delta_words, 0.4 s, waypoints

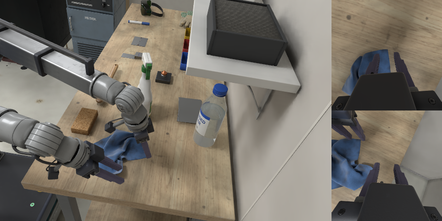R -62 625 389, 62 76 17, 26 0 -96, 32. L 14 674 517, 25 97 7, 28 0 -96, 32. Camera 714, 8 68 73, 99 -12 0

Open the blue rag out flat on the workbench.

R down 26 tipaway 0 L right 1 down 27 near 2 ccw 1
